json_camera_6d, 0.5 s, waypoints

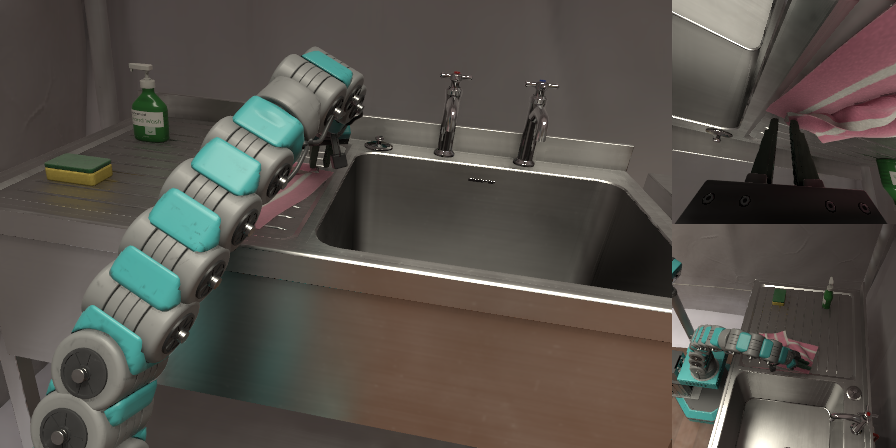R -33 -125 1055, -13 36 92, -98 8 -17, 16. Camera 1259, 7 -90 -43
{"arm": {"position": [-0.033, -0.125, 1.055], "rotation": [0.135, 0.928, -0.347, -0.982, 0.080, -0.170], "gripper": 0.016}}

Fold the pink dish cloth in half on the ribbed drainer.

{"arm": {"position": [-0.002, -0.127, 1.060], "rotation": [0.182, 0.923, -0.339, -0.980, 0.140, -0.144], "gripper": 0.016}}
